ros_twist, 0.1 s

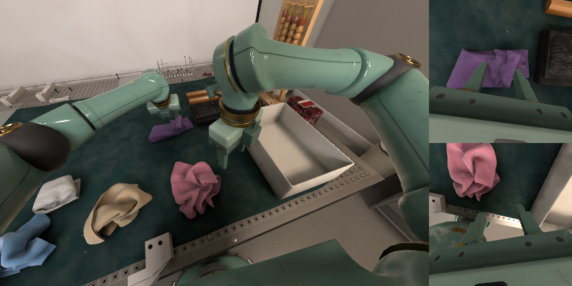R 367 -106 1000, 0 0 -100, 55 -83 0, 59. L 704 61 889, 44 -2 -90, 0 -100 3, 51. Base. Camera 175 -17 1290, 63 -15 -76, -22 -97 0

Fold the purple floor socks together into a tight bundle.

right_twist: {linear: {x: 0.000, y: 0.000, z: 0.000}, angular: {x: 0.00, y: 0.00, z: 0.00}}
right_gripper: {position: 0.059}
left_twist: {linear: {x: -0.038, y: 0.107, z: 0.025}, angular: {x: 0.06, y: 0.11, z: -0.02}}
left_gripper: {position: 0.053}
cmd_vel: {linear: {x: 0.000, y: 0.000}, angular: {z: 0.00}}
